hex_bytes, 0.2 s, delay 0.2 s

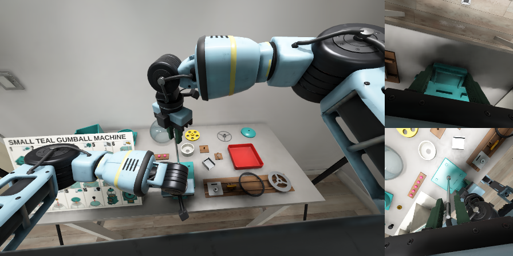R -57 312 298, 0 100 0, 80 0 -61, 22. L -52 561 212, -1 99 17, -100 0 -7, 64. Base. Camera 577, 0 67 74, 100 0 0

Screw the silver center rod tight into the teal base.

7FF7FF7FB7FE7FD2FECBD8008008008008008008BB800800800
